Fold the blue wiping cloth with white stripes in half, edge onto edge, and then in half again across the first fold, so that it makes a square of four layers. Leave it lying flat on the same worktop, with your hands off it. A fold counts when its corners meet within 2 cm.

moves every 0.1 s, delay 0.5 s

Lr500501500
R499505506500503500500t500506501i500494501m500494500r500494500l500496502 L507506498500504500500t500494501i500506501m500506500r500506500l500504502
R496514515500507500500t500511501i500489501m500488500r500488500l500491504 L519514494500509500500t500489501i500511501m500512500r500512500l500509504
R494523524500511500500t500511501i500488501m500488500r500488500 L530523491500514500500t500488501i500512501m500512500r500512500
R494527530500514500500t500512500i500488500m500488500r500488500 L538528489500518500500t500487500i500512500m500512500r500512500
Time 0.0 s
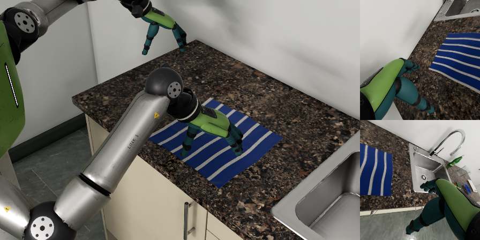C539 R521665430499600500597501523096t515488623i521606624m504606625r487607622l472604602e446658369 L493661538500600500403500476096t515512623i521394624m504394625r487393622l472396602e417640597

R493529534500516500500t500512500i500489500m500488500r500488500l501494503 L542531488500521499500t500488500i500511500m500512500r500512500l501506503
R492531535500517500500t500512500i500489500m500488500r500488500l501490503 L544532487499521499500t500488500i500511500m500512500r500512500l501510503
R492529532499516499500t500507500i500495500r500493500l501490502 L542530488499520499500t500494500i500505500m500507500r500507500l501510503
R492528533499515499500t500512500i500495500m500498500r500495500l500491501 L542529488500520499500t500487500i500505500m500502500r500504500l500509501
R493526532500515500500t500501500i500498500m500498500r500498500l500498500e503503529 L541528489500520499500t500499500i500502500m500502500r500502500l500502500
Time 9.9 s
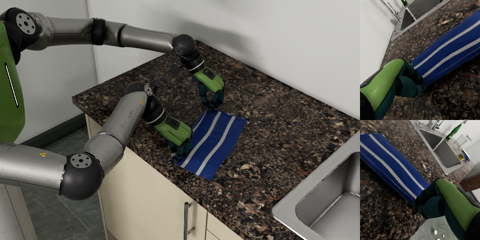C539 R502713476501600500597499477000t515537625i521549625m504547626r487547621l473549609e453658399 L529713532501600500410501543000t514462625i520451625m503451626r488453622l473451609e432670582

R500500500t501512496i499495498m500501499r499504501l498504501 L499500501t503487495i500505498m501501498r499496501l498496501
R499500500t501497499i500511502m500516501r499516502l497513502 L498500501t502503498i501489501m500487500r499485501l497487502
R497499502t500483500i500524501m500526501r499525501l499525501 L496500502t501518499i501477501m500479500r500476500l499475501
R495499502t500479500i500528500m500528501r500525500l501525499 L495499502t501522500i500473500m501476500r500477500l501475500
R492498504t500482500i500521498m501516499r501515499 L492498503i500480499m501485499r501487499
R489498505m500507498r501508499l502508498 L490498505m501490500r501491499l502492499
R488499506m500502499l501504499 L488499506m500495500
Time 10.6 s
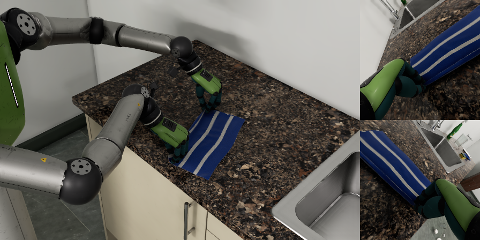C539 R501714476501600500597499477000t515537625i521549625m504547626r487548621l472550610e453660399 L528714532501600500410501543000t514462625i520451625m503451626r487452622l472450609e431670583

R488502506t500499500 L487502506
R490504505 L490504505
R493504504 L494504503
R497495501 L496495501
R499482500 L499482500
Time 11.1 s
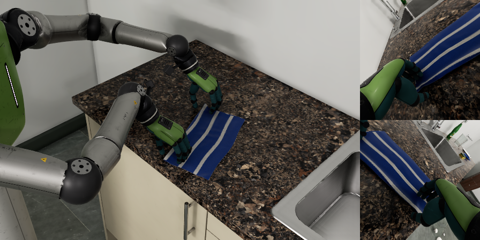C539 R498713478501600500597499477045t515516625i521577626m504577625r487576622l472578610e453660400 L524713534501600500410501543044t515484625i521423625m504425625r487425622l472421610e428667586

R499473503500497500500 L505473495500505500500
R499472508500492500500e505482500 L511472488500511500500
R498479514500487500500 L519479480500518501500
R498486518500482500500 L525487474500525501500
R499492521500479500500 L526492469500529500500
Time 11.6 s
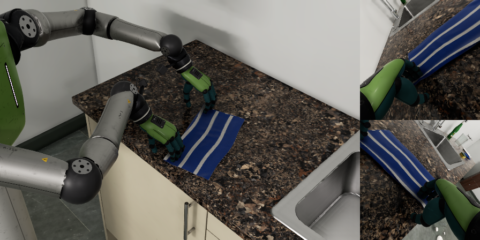C539 R493713480501600500597499477047t515515624i521578625m504578625r487578622l472580609e452662401 L520714536501600500410501543047t515485625i521422625m504422625r488422622l473420609e424664589

R500495522500478500500 L524494467500531499500
R504497523500477500500 L520496466500532499500
R511499523500477500500 L517498465500533499500
R517500522501477500500e501495506 L512500467501533499500
R520500520501477500500 L509500468501533500500
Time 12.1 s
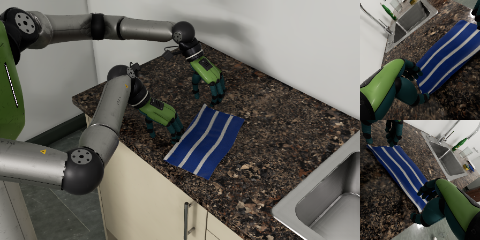C539 R492701486501600500600499495047t515515624i521578625m504578625r487578622l472580609e454655401 L527702528500600500424500564047t515485625i521422625m504422625r488422622l473420609e435667582

R523502517501477500500 L505501471500533500500
R524504514500477500500 L502504476500531500500
R523508510500480500500 L499508481500528500500
R522512507501483500500 L499512484500525499500
R520514504501486500500 L499513488500520499500
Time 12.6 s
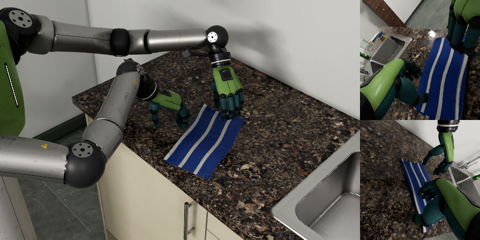C539 R496700498501600500593500537047t515515624i521578625m504578625r487578622l472580609e455652404 L537700510500600500474501596047t515485625i521422625m504422625r488422622l473420609e457669560

R517514503501488499500 L499513491500517500500
R512510501501492499500 L499509495500511500500
hold
hold
hold
